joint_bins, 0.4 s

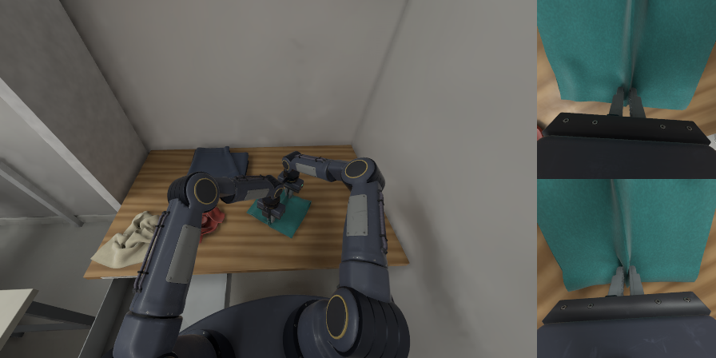R joints 22 74 33 60 -61 62 -111, 616 -238 819, 0 0 -100, 71 70 0, 9. L joints -23 83 17 62 -44 54 14, 504 -125 819, 1 0 -100, -71 -71 0, 9. Torso joints 590. Base. Head -12 48. Camera 49 -17 1602, 65 -14 -74, -21 -98 0

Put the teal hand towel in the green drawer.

128 126 128 129 129 129 128 12 129 126 131 129 126 130 130 11 128 128 128 128 128 128
